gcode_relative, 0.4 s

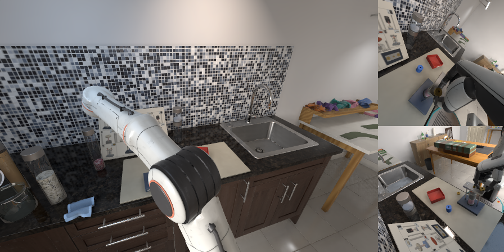R 628 191 196, -1 0 -100, 27 -96 0, 12, tips 21 43 177, 22 91 179, 9 62 105, -14 57 94, -30 55 84. Camera 31 137 618, 86 -20 -46, -23 -97 0

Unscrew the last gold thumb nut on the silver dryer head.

G91 G1 X0.0 Y-0.3 Z0.3 A-0.2 B0.3 C13.4 S0.0
M100 (thumb) 1.0 18.1 -5.1
M100 (index) 2.3 -17.0 -4.9
M100 (middle) 0.2 -0.2 -6.6
M100 (ring) 0.1 -0.1 -5.2
M100 (little) 0.8 1.1 -5.2
